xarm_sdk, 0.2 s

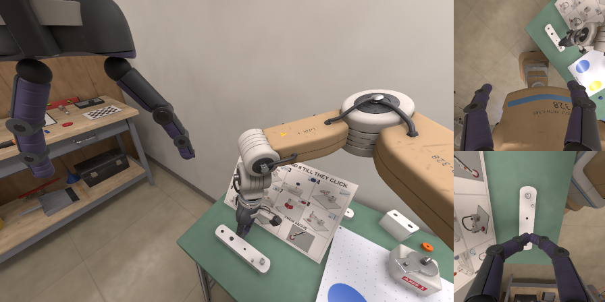R 369 -141 155, 1 0 -100, -63 77 -1, 0, tips 0 -5 145, 0 5 146. L 277 65 545, 0 0 -100, 0 -100 0, 126, tips 0 75 146, 0 -74 147. Base. Camera 103 -20 661, 79 -18 -58, -22 -98 0
right.set_servo_cartesian([369.2, -140.5, 155.4, -179.7, 0.4, -140.8])
right.set_gripper_position(0)
right.move_thumb(0.0, -5.3, 145.0)
right.move_index(0.0, 4.7, 145.7)
left.set_servo_cartesian([276.5, 64.6, 545.5, -179.9, 0.1, 0.0])
left.set_gripper_position(850)
left.move_thumb(0.0, 74.6, 146.0)
left.move_index(0.0, -74.0, 146.6)
base.move(0.0, 0.0, 0.0)

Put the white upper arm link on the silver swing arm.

right.set_servo_cartesian([371.7, -139.3, 141.0, -179.7, 0.4, -140.8])
right.move_thumb(0.0, -10.3, 144.0)
right.move_index(0.0, 3.7, 141.7)
left.set_servo_cartesian([276.6, 64.6, 545.5, -179.9, 0.1, 0.0])
